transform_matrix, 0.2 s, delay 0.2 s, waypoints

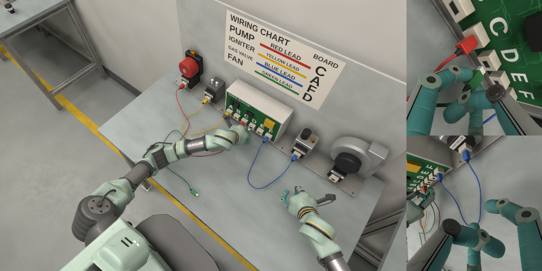R 586 -127 1007, 56 48 -67, -51 -43 -74, 35, tips 0 28 103, 22 12 147, -21 12 147. L 706 186 921, 75 5 -66, 66 6 75, 21, tips 0 -28 101, 13 -4 144, -14 -4 145. Base. Camera 155 -128 1896, 35 39 -85, 71 -71 -3
right matrix: 0.648 -0.512 0.564 0.586 -0.762 -0.433 0.482 -0.127 -0.002 -0.742 -0.670 1.007; gripper: 0.035; thumb: 0.000 0.028 0.103; index: 0.022 0.012 0.147; middle: -0.021 0.012 0.147
left matrix: -0.077 0.662 0.746 0.706 0.997 0.059 0.051 0.186 -0.010 0.747 -0.664 0.921; gripper: 0.021; thumb: 0.000 -0.028 0.101; index: 0.013 -0.004 0.144; middle: -0.014 -0.004 0.145
base: 0.000 0.000 0.000

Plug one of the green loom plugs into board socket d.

right matrix: 0.648 -0.512 0.564 0.586 -0.762 -0.433 0.482 -0.127 -0.003 -0.742 -0.670 1.006; thumb: 0.000 0.028 0.102; middle: -0.021 0.012 0.148
left matrix: -0.071 0.670 0.739 0.719 0.997 0.060 0.041 0.188 -0.017 0.740 -0.672 0.921; gripper: 0.006; thumb: 0.000 -0.029 0.102; index: -0.002 -0.001 0.137; middle: 0.000 -0.002 0.138
